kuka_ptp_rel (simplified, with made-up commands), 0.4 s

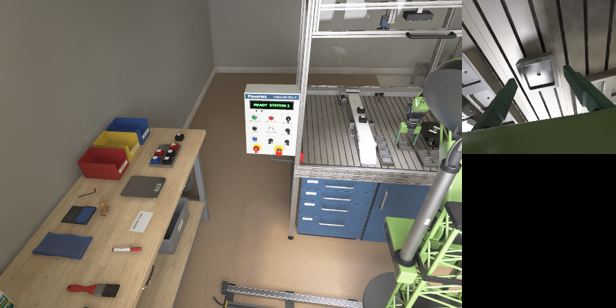R joints 1 40 106 0 34 2, 833 -17 42, 0 0 -100, -5 -100 0, 90. Torso joints 558. Base. Camera -962 742 1296, 77 18 -62, 18 -98 -6

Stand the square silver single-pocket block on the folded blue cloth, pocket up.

PTP_REL {A1 -0.01, A2 1.44, A3 0.45, A4 0.00, A5 -1.86, A6 0.01}
